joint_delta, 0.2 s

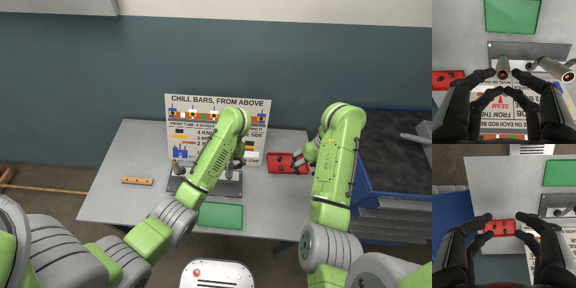R joints 12 -23 82 54 119 149 16, 463 -282 1041, 0 0 -100, -1 100 0, 39, tips 18 -27 146, 18 28 146, -18 28 147, -18 -27 146. L joints -28 6 37 71 120 146 59, 493 -15 990, 5 0 -100, 0 100 0, 26, tips 19 20 145, 18 -23 146, -18 -7 145, -18 8 145. Torso joints 830. Base. Head 5 55. Camera 105 5 1666, 57 5 -82, 9 -100 0

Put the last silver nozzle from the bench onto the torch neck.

R500500500500500500500501t500501500i500500500m500500500r500500500 L507486555478456557447524t500514501i500487500m500478501r500522501 B500500500 E500500
